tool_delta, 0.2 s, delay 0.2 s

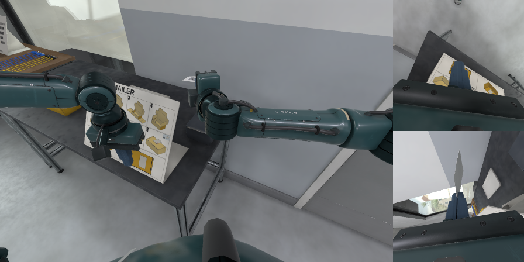R 7 240 457, -20 14 97, 3 99 -14, 0. L -183 379 289, 0 100 0, -99 0 10, 0. Base. Head 6 43. Camera 575, 0 68 73, 100 0 0

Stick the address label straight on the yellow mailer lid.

R493471481500497499499 L500500500500500500501 E499500
